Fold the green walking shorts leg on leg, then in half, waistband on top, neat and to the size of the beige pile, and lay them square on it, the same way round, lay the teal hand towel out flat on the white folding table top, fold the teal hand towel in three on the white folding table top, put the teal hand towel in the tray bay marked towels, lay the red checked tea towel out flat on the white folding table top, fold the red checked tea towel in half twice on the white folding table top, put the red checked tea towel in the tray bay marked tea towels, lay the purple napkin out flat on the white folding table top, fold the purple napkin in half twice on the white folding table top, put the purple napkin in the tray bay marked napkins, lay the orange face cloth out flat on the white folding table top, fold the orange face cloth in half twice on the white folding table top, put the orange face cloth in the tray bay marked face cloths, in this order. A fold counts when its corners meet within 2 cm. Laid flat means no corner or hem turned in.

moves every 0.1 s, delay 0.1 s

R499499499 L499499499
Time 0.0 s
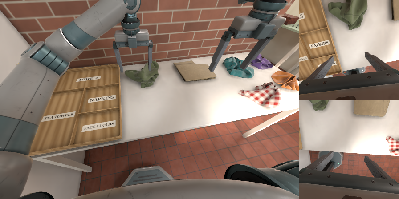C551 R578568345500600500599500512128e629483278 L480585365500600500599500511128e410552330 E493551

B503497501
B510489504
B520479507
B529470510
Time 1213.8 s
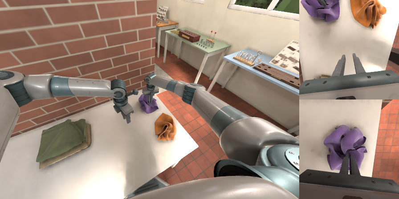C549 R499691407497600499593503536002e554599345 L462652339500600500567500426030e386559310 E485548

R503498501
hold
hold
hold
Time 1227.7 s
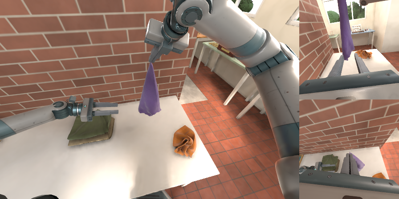C546 R499555365470575559594534506002e595543331 L452622350593527527528500404044e339580267 E502545

R499501507489515515500 L502500496500496501500
R498500508489515516500 L502499497500496501500
R498500508490515516500 L502499497500496500500
R499500508490515516500 L503500497500496500500e500504496
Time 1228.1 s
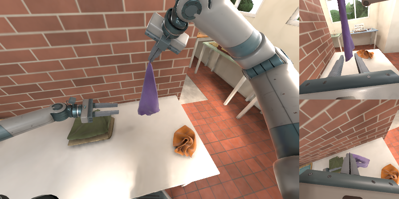C546 R499555367467577555587548486002e594546331 L452621349591527532533500406044e339580265 E502545

R499500507489515515500 L503500497500495500500e500504495
R499500507489515515500 L503499497500495500500e500504495
R499500506488516514500 L503499497500495501500
R500500505488517513500 L503500498500494501500
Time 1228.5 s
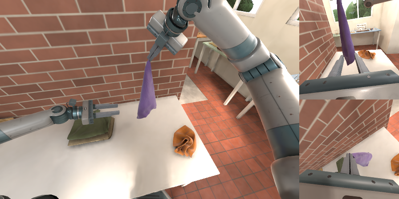C546 R498556370463577552574558466002e594551332 L453622349589527536537500407044e338581263 E502545

R501500505487517512500 L503501498500494501500
R501501506487517511500 L502501498500494501500
R501502507487517511500 L502501498500494501500
R500501507487517511500 L502500498500494501500
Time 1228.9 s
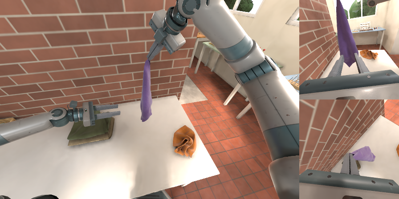C546 R497557373461579547556561443002e591553333 L454622349586528542544500410044e338579262 E502545

R500501507487517511500 L502500498500494501500
R499500506487517511500 L502500498499494501500
R499501506487517511500 L502499498499494501500
R499500506487517511500 L502499498500494500500
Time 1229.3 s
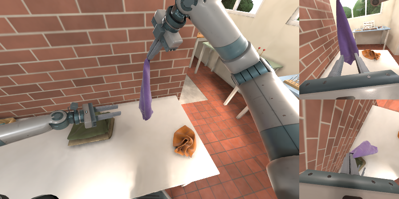C546 R497557375460581543539558428002e590555333 L454623348583529547549500413044e337577262 E502545

R499500507487517511500 L502499497500494500500
R499499507487517511500 L502500497500494501500
R499500507487517511500 L502499498500494501500
R500500506487517511500 L501500499500494501500
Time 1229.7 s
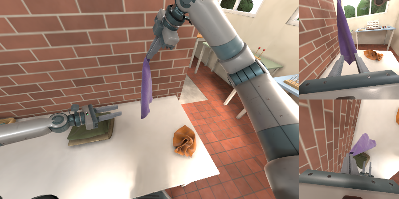C546 R496558378458582538516548414002e587557334 L454623348580530553555500417044e337571265 E502545

R500500505489515510500 L501500499499494501500
R500499504491512508500 L501500498
R500499502 L501500498
hold
